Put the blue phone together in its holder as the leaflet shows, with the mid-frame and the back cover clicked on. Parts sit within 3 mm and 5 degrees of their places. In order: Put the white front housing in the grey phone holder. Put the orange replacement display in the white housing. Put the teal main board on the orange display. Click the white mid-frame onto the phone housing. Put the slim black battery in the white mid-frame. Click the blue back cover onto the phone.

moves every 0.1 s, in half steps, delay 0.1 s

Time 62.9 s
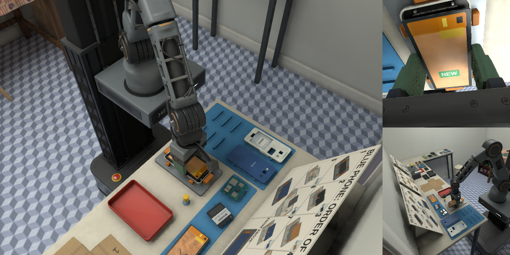C551 R496707383499600500435499424063e471598438

hold
R500502500
R500504500
hold
R500502500
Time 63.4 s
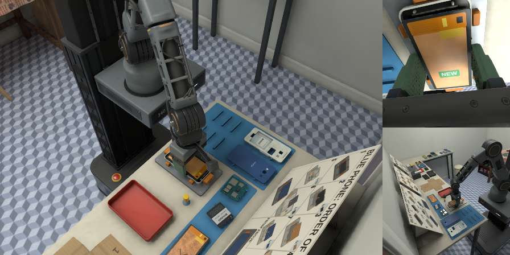C551 R496707383499600500435499424063e472598438

R500500500
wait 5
R500500500500500500514
hold
hold
hold
hold
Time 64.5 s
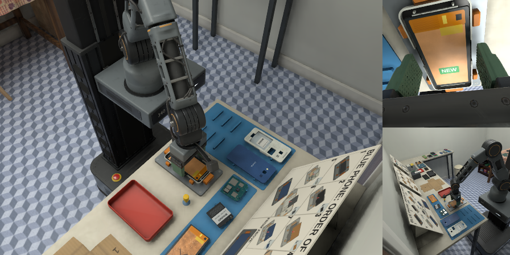C551 R496707383499600500435499424077e472598438

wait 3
R500492500
R503484500
R510482496
R521484487
R538490476500498500500
